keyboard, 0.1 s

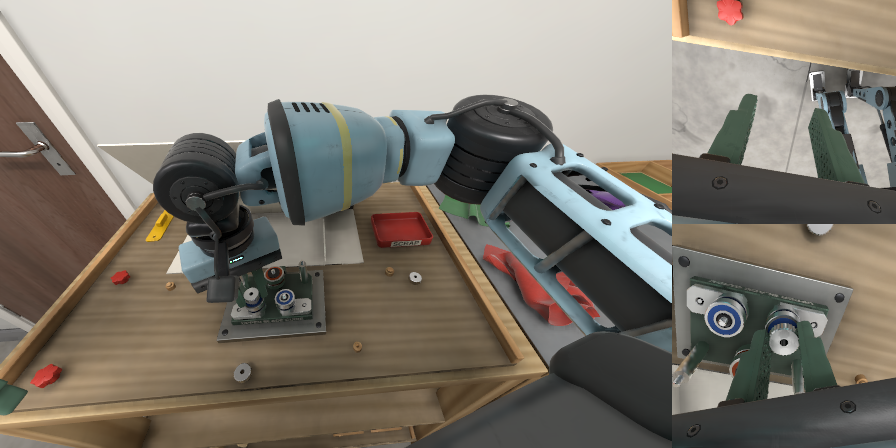R -134 334 212, 0 100 0, -86 0 -51, 23. L -352 285 62, 0 100 0, 100 0 1, 45. Base. Camera 1288, 0 66 75, 100 0 0

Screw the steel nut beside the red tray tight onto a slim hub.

R> e13 x23
